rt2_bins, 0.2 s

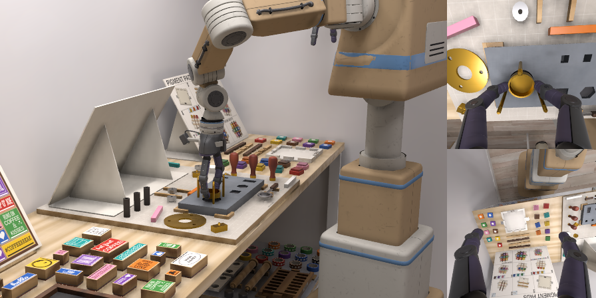R 287 -194 401, 0 0 -100, 0 100 0, 126, tips 0 -74 146, 0 74 147. L 289 420 61, 0 0 -100, 20 -98 0, 40, tips 0 28 146, 0 -28 146. Base. Camera -598 1701 540, 54 -81 -23, -83 -56 1

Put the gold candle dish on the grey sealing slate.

0 128 128 128 128 128 128 0 128 128 128 128 128 128 128 128 125 128 128 128 204 128 128 128 128 128 128 128 128 128
